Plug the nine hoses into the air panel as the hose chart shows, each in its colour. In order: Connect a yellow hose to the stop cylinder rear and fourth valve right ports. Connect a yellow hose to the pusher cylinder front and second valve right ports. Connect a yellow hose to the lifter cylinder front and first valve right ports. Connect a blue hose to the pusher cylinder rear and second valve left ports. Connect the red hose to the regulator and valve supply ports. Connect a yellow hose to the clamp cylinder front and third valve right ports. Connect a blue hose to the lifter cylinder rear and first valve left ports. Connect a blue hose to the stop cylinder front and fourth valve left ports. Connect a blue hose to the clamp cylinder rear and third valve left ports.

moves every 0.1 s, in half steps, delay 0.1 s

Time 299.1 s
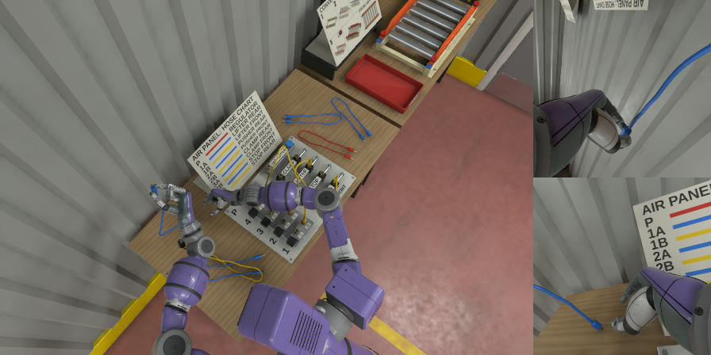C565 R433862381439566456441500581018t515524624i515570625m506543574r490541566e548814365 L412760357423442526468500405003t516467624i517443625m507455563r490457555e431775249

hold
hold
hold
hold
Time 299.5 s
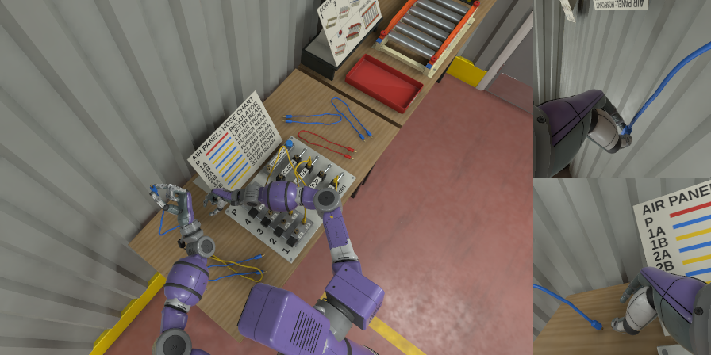C565 R433862381439566456441500581018t515524624i515570625m506543574r490541566e548814365 L412760357423442526468500405003t518467624i517443625m507455563r490457555e431775249

hold
hold
Lt500485495
hold
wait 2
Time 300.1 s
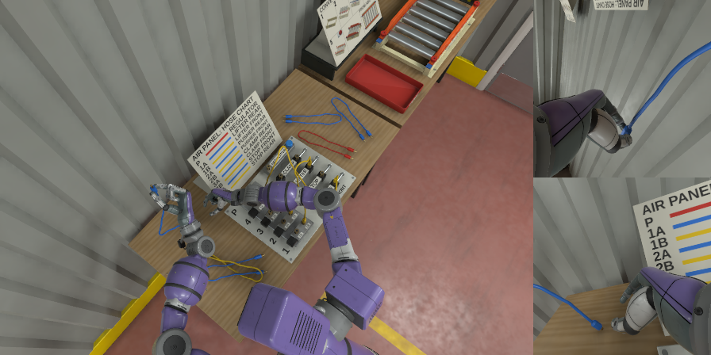C565 R433862381439566456441500581018t515524624i515570625m506543574r490541566e548814365 L412760357423442526468500405003t517467624i517443625m507455563r490457555e431775249

hold
hold
hold
hold
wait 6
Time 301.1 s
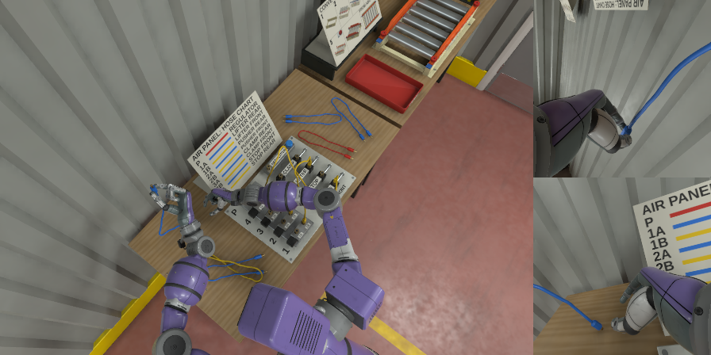C565 R433862381439566456441500581018t515524624i515570625m506543574r490541566e548814365 L412760357423442526468500405003t517467624i517443625m507455563r490457555e431775249

hold
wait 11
R496506496504500497500
R489514490509500495500
R478524478518498491500e473502496
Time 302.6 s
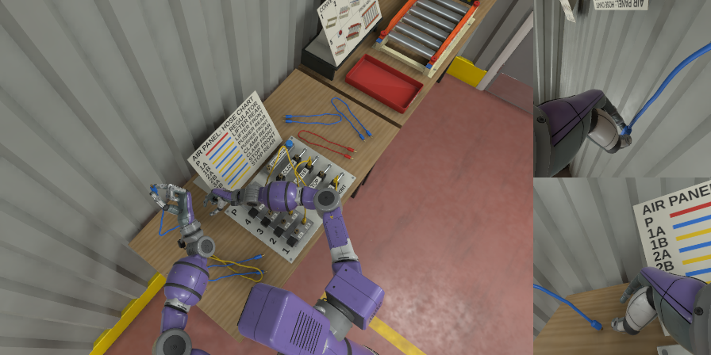C565 R433863380439566457441499581018t515524624i515570625m506543574r490541566e547814365 L412760357423442526468500405003t517467624i517443625m507455563r490457555e431775249

R469532472525498486500e466512492
R463536466528500485500e457526488
R463538466527500486500e459532484
R464532469522500491500e457528483
